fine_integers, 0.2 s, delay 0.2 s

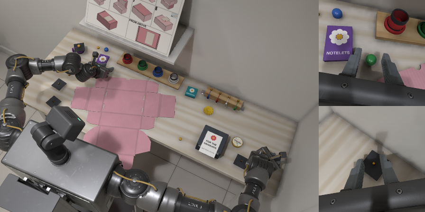R 486 -768 844, 53 -51 -67, -69 -72 0, 31. L 667 184 820, 76 -13 -64, -17 -99 0, 40. Camera -146 -412 2138, 46 16 -87, 38 -93 3
48641,-76812,84356,24367,-9839,10789,3117,66732,18384,81973,27699,-2386,12971,4000

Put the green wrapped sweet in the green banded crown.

48639,-76801,84366,24367,-9837,10789,3117,66953,18243,81431,27743,-2550,12905,3904
